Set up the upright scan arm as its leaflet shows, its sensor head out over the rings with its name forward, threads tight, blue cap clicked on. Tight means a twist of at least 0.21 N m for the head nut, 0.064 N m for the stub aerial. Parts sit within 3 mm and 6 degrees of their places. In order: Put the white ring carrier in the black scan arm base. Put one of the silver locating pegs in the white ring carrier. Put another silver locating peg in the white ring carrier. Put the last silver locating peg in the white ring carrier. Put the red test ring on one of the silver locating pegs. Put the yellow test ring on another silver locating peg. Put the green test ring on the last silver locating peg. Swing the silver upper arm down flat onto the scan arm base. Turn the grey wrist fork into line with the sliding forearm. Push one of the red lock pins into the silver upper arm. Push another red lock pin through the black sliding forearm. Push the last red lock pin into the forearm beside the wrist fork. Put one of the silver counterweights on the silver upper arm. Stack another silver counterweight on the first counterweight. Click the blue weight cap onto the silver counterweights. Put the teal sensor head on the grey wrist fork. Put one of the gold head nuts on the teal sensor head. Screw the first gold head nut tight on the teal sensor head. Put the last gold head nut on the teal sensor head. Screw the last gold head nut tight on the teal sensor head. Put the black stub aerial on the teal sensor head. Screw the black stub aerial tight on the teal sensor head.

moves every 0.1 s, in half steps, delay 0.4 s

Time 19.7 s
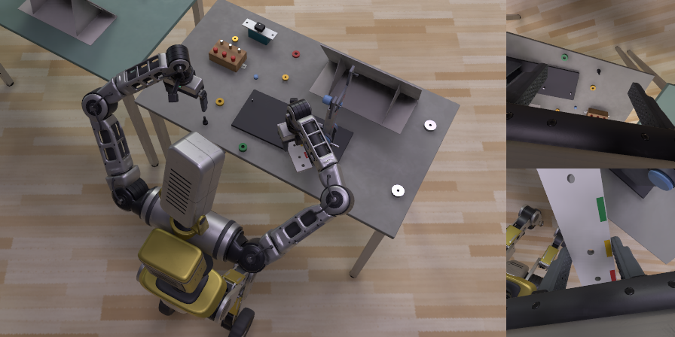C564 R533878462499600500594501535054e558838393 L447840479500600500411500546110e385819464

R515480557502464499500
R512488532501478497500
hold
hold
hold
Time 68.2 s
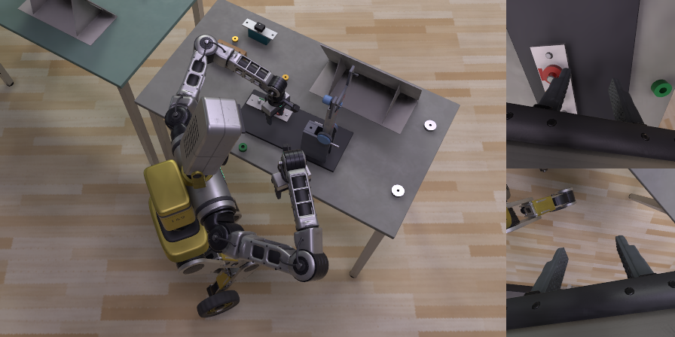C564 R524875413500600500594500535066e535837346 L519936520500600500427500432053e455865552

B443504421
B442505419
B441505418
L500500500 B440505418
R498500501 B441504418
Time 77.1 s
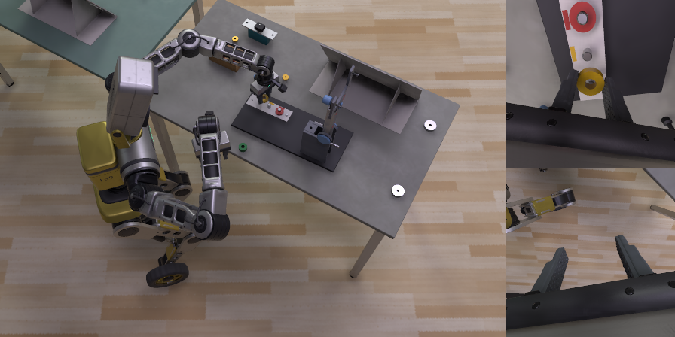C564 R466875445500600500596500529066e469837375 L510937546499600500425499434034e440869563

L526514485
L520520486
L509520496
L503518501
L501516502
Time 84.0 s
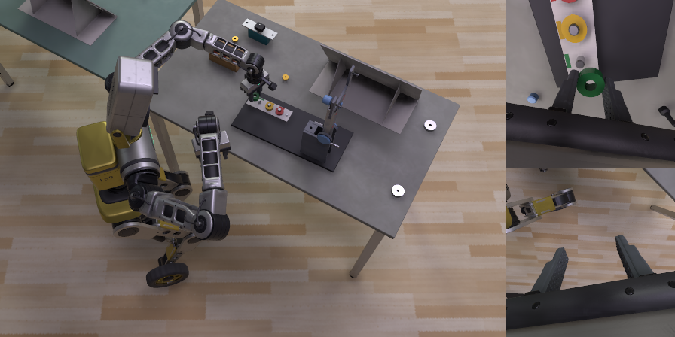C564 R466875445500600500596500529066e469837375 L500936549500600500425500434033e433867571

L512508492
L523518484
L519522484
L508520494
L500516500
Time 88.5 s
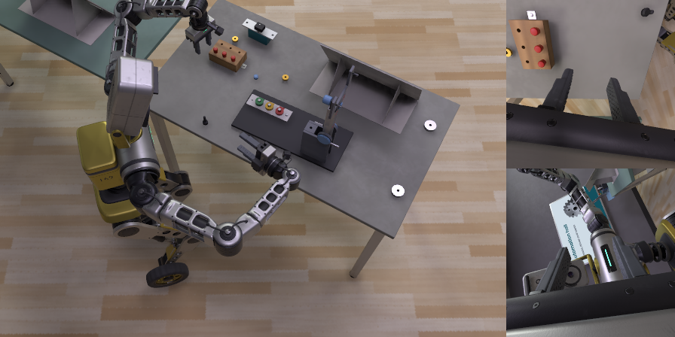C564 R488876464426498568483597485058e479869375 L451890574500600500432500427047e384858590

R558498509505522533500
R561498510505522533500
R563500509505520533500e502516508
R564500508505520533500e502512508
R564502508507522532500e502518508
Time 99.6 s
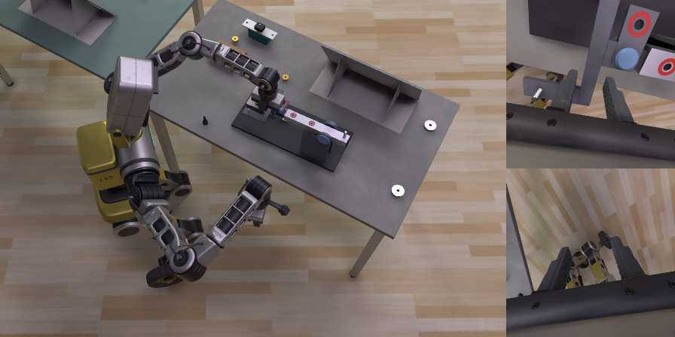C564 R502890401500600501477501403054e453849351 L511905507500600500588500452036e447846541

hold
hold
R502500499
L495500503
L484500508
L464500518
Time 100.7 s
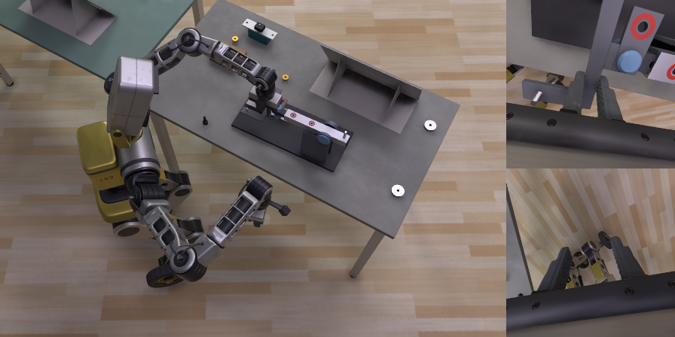C564 R503890401500600501477501403054e453849351 L508905509501600500588500452018e445845545

L467500519
L478500513
L485500510499504503500
L492500511499514503500
L493500513501522502500
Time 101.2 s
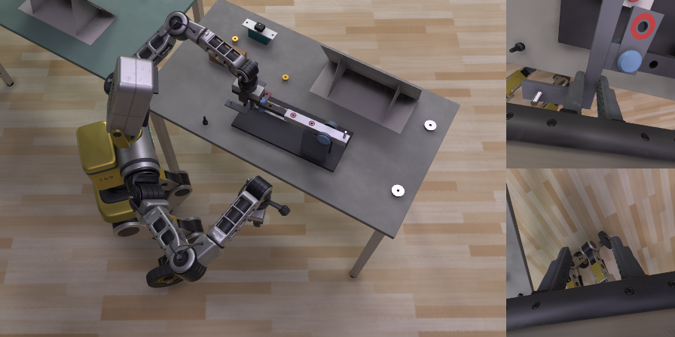C564 R503890401500600501477501403054e453849351 L493905517501600500587499451018e435841559

L493500517501530502500
L492500520501536502500
L495500521501538502500
L495500521501536502500
L496500520501536502500
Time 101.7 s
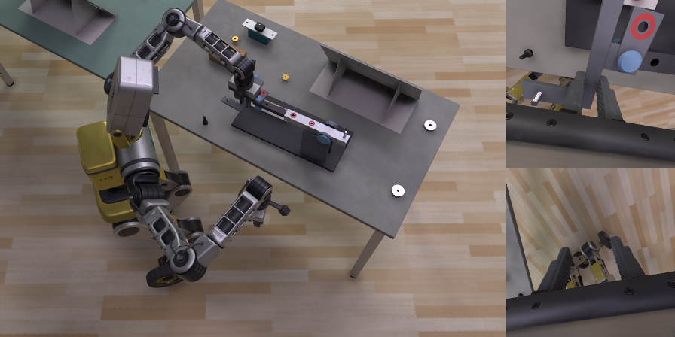C564 R503890401500600501477501403054e453849351 L491905520501600500582499443018e432842562

L496500520501538502500
L499500521501538502500
L499500521501538502500
L501500520501538502500e496502504
L501500520501538502500
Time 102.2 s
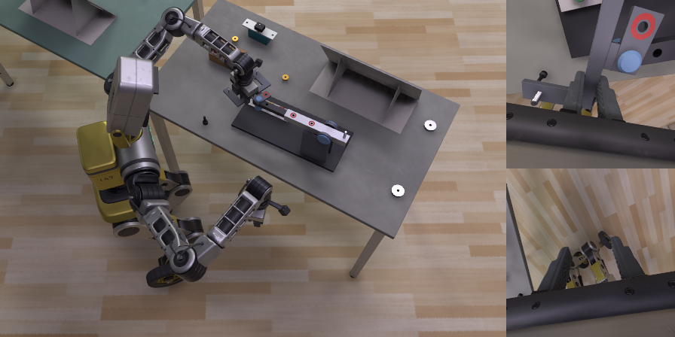C564 R503890401500600501477501403054e453849351 L490905524501600500559499419018e431844565

L503500519501538502500
L504500518501538502500
L504500518501538502500
L506500517501538502500
L506500517501538502500
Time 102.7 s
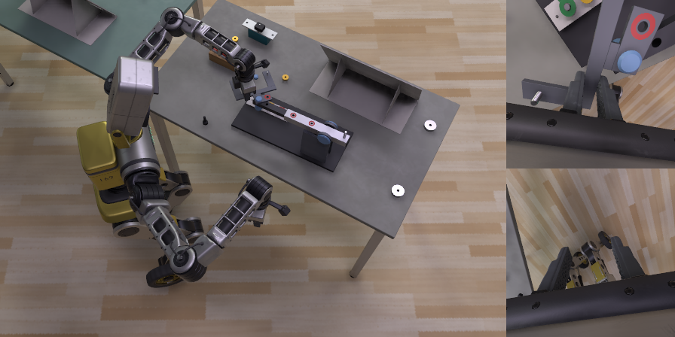C564 R503890401500600501477501403054e453850351 L491905528501600500527500404018e430846567

L507500514501540502500
L509500513501540502500
L509500513501540502500
L511500513501540502500
L510500511501536502500
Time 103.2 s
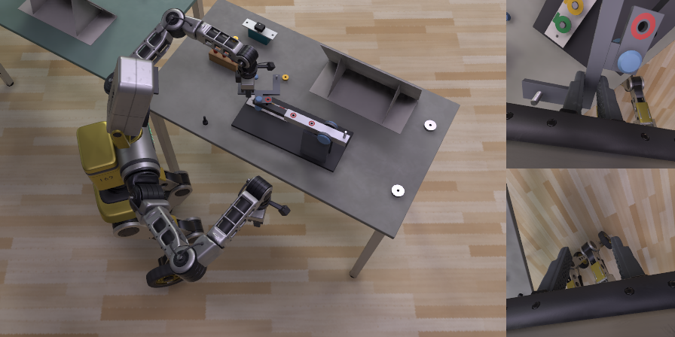C564 R503890401500600501477501403054e453850351 L494905532501600500494500400017e431848567

L507500510501530502500
L505498506501524502500
L504500504501518502500
L504500503
L504500503500506500500
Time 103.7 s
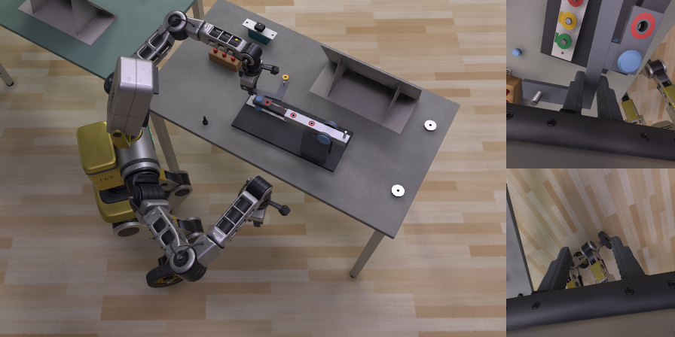C564 R503890401500600501477501403054e453850351 L497905535500600500461500408018e432850567

hold
hold
L502500504502504499520
hold
L501500502500504500500
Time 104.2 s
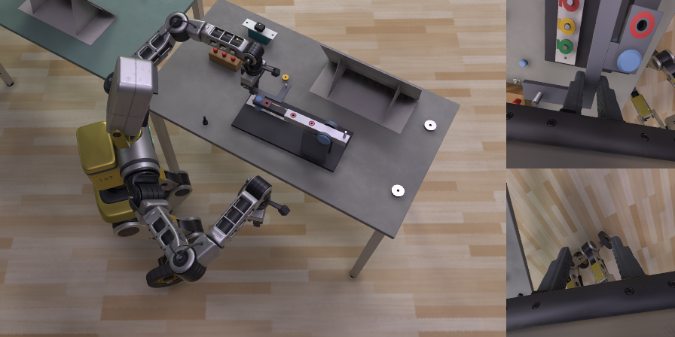C564 R502890401500600501477501403054e453850351 L499905535500600500450500413018e433851566

hold
L502488499
L502468499
L496448513
L486436538
L478440569e462474523
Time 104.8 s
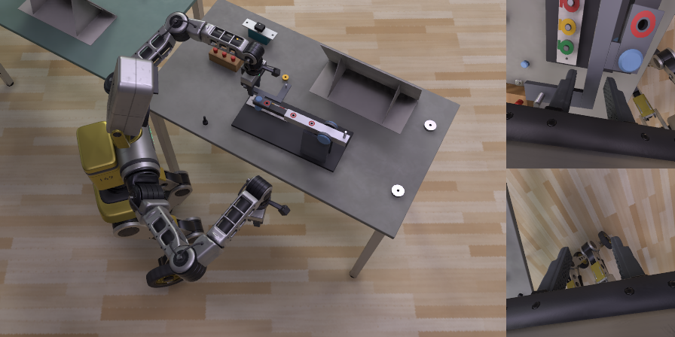C564 R503890401500600501477501403054e453850351 L499905535500600500449500414038e433851566

L471458590
L467482599
L467504604
L468520601
L469536598
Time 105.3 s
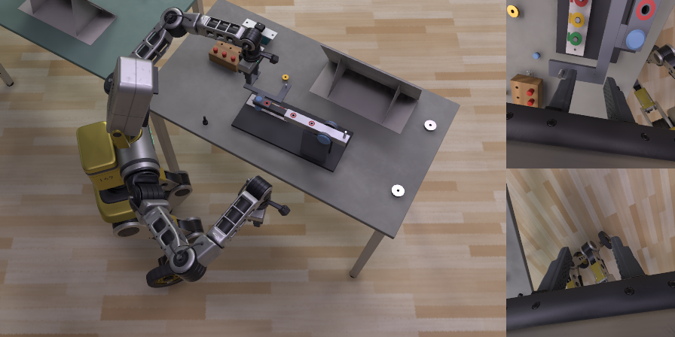C564 R503890401500600501477501403054e453850351 L496892543500600500449500414038e429846568

L470548593
L473558589
L475566584
L474574578500502500500
L476578572e477526516
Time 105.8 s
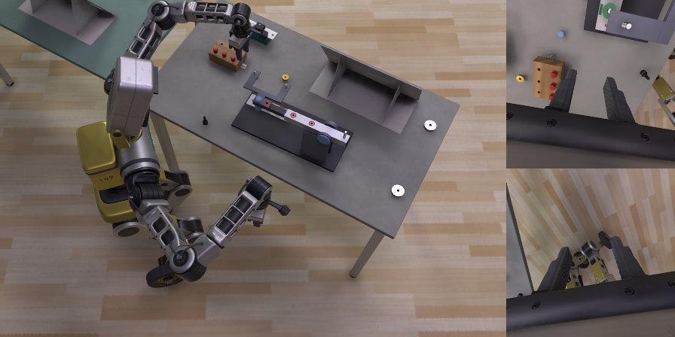C564 R503890401500600501477501403054e453850351 L488894570500600500449500414038e417850579

L479584566e484528513
L483582555
L487576542
L493552526
R500500500 L496524511
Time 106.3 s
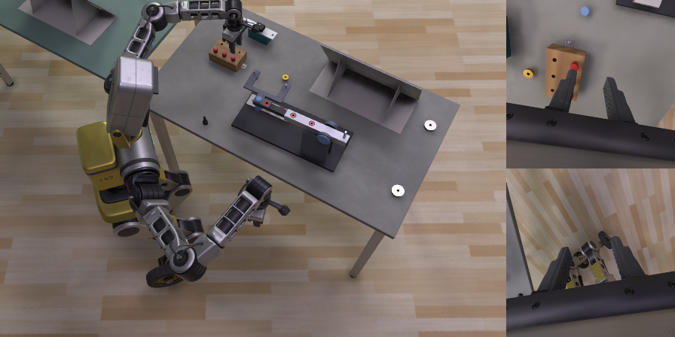C564 R503890401500600501477501403054e453850351 L480912592500600499448499415038e409858585

hold
hold
hold
L498518496
L496538496
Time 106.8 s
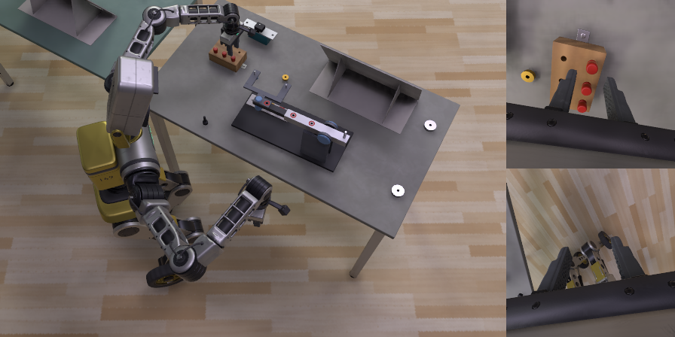C564 R503890401500600501477501403054e453850351 L477928602500600500448500415038e407865586

L496550496
L499550498
L500542500
L500530500
L500516500502500499500
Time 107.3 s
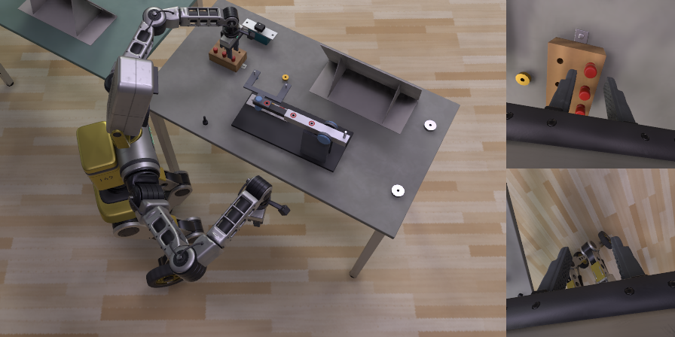C564 R503890401500600501477501403054e453850351 L477934601500600500448500415038e407866587

hold
hold
hold
L500500500500500500462
hold
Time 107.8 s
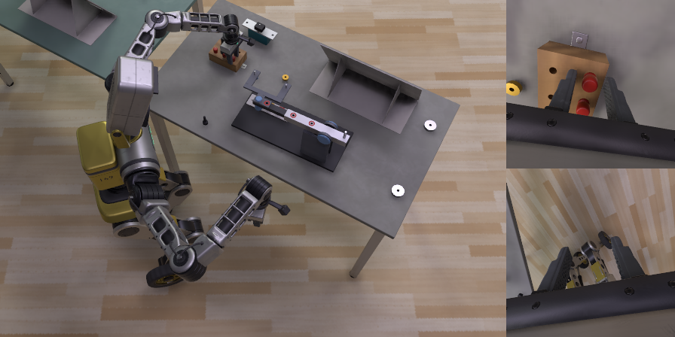C564 R503890401500600501477501403054e453849351 L477942601500600500448501415038e408870587

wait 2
L500490500
L500472500
L500452500
L500440500
L500430487
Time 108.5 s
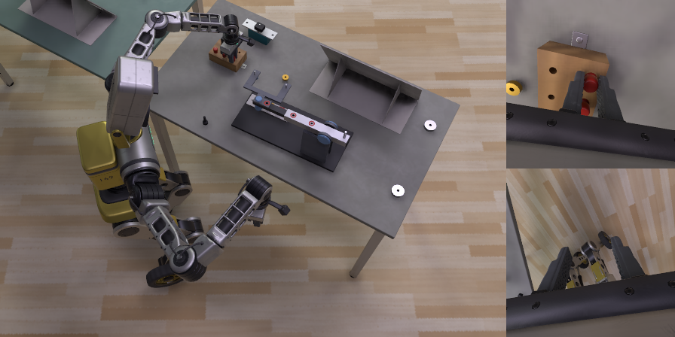C564 R503890401500600501477501403054e453849351 L476942601500600501448501415018e408870587

L498420465e491464500
L497416445
L497416432
L497420423
L497420419
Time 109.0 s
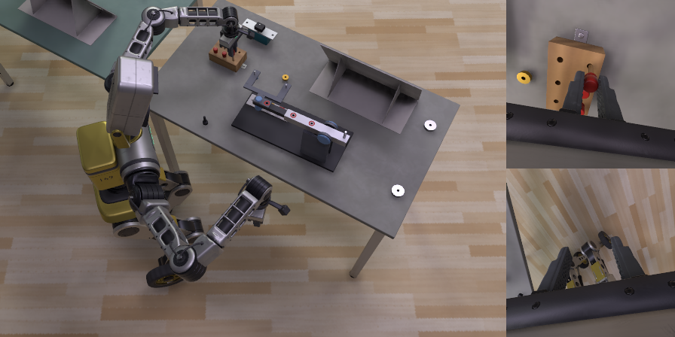C564 R503890401500600500477500403054e453849351 L476929600501600500448501415018e406865587

L497422417
L498424416
L498426416
L498426416e521458479
L496424415498498501500e521456476
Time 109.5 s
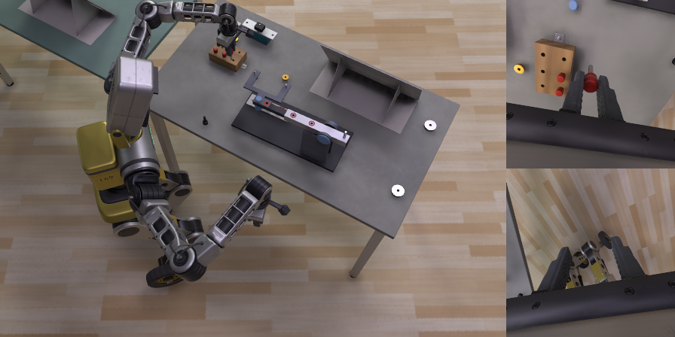C564 R503890401500600500477500403054e453850351 L476907582501600501448501415018e404856586

L496426415e524456472
L497432421
L497442432
L499460453
L501482479
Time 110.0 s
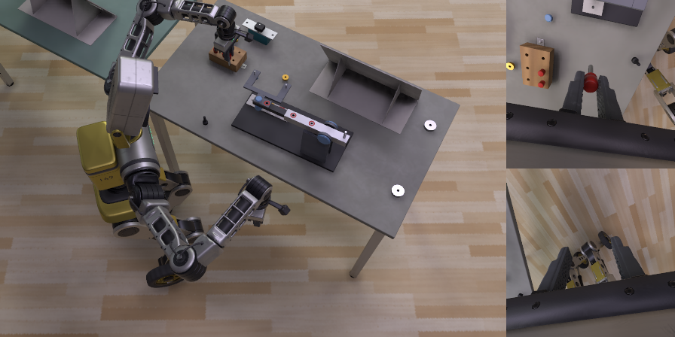C564 R503890401500600500477500403054e453849351 L475887559500600501449501414018e408846581

L500496496
hold
hold
B498500497
B493500488
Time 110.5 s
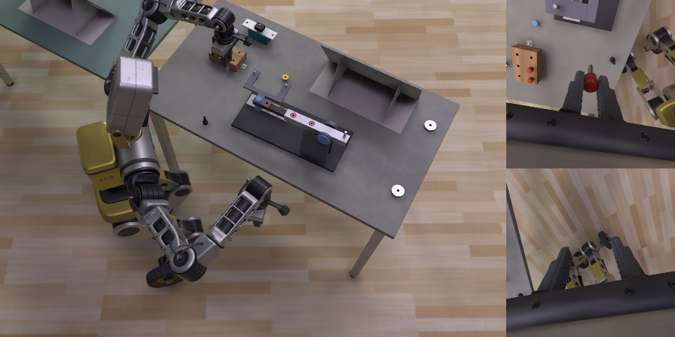C564 R503890401500600500477501403054e453849351 L475874544500600500449500414018e413839576

B486500474
L499498498 B479501461
R498500496 B473501449
L499498498 B467502439
R496500497 B463502432
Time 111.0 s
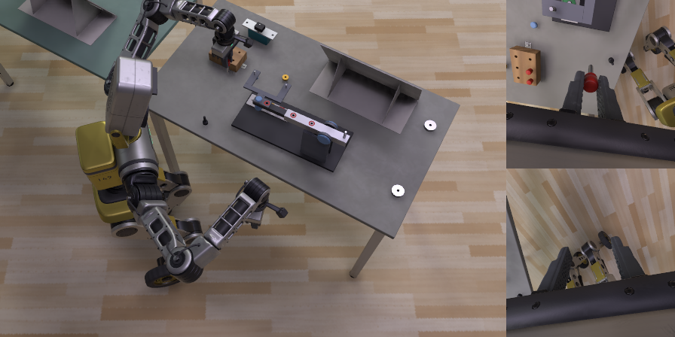C564 R500890398500600500475500403054e450849350 L475874542500600500447500415018e414839575

L499498498 B461503427
L500500500500502500500 B460503425
B460503424
B461502427
B464502433
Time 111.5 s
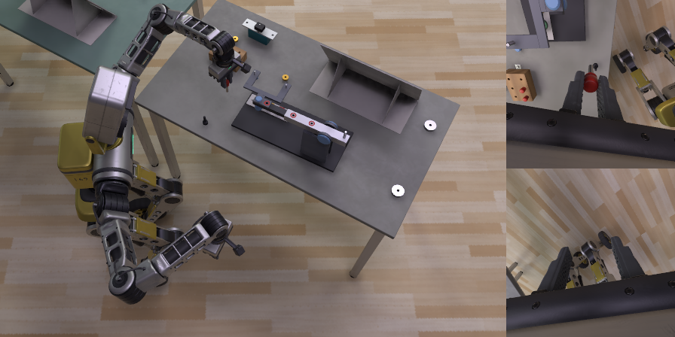C564 R467890372500600501455501411054e412850336 L474874517500600500430500429018e421839564

B468502441
B474502450
R503500501 B480501461
B487500475
R504500500 L501500502 B494500488
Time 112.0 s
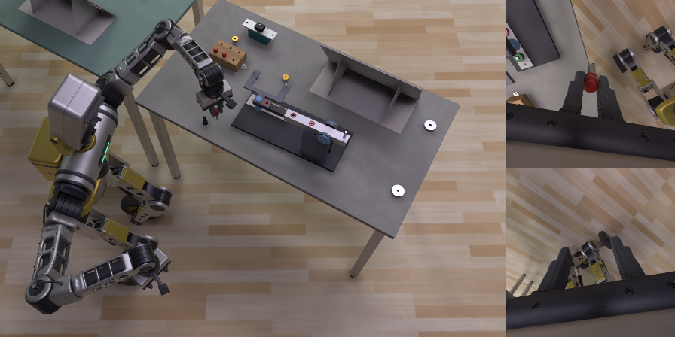C564 R420890350501600501433501426054e357850330 L466874488500600500413500451018e427839547

R505500502 L502500504500498500500 B502500496
B511500497
B520500493
B529500488
B537499485
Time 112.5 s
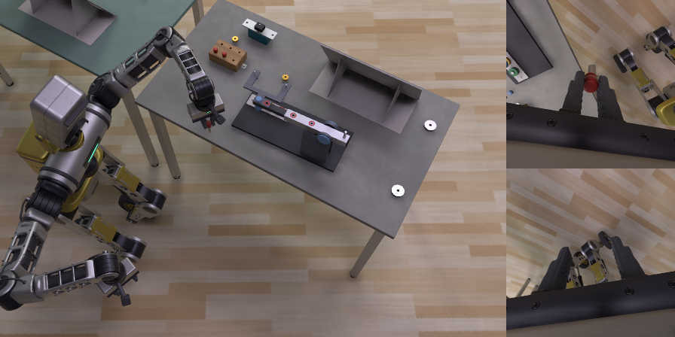C564 R401890345501600500425501434054e331850333 L461874478500600500408500460018e428839539

L502502499 B544499482
B551499479
R499500498 B557499477
B562499475
L501500497 B565498474
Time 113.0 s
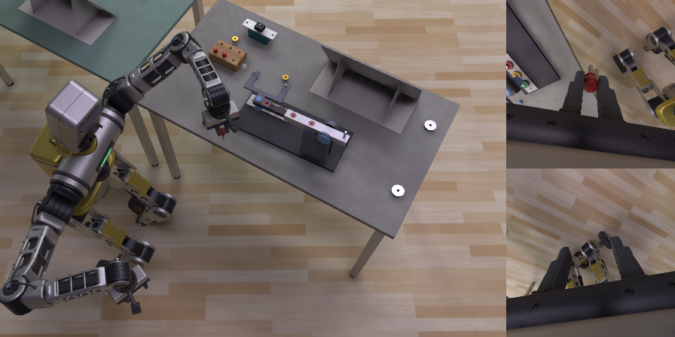C564 R410889338501600500423501436054e339849329 L475874469500600500407500463018e442839533

R500502500 B568498472
B570498472
B571498471
B571498472
B569498472
